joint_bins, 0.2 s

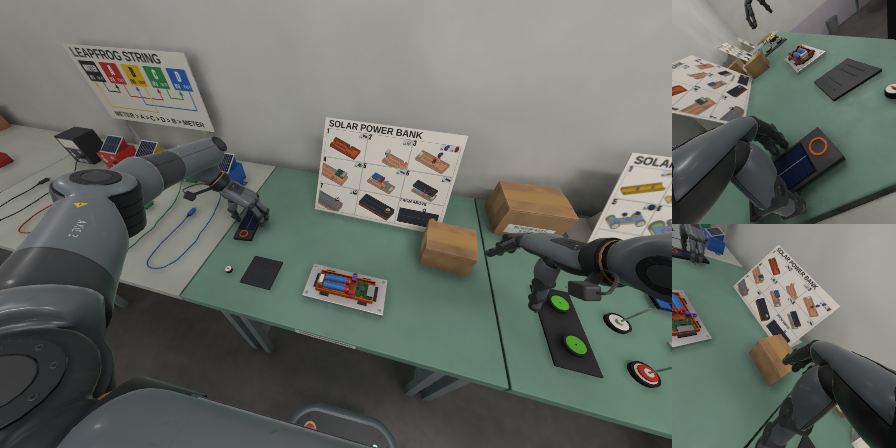R joints 107 118 -119 129 -92 38 -169, 437 -270 183, 0 0 -100, 94 34 0, 96, tips 17 -13 122, 29 106 123, 6 107 125, -18 107 121. L joints 65 58 -83 41 141 -76 -102, 602 411 18, 0 0 -100, -9 100 0, 69, tips 17 -4 124, 27 -90 125, 6 -90 125, -13 -41 67. Torso joints 640. Base. Camera 127 17 594, 66 14 -74, 21 -98 0

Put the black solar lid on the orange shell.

128 128 128 128 128 128 128 255 128 128 128 128 128 128 128 128 128 128 128 128 128 128 128 129 128 128 128 185 128 128 128 128 128 128 128 128 128 128 128 128 128 128 128 128
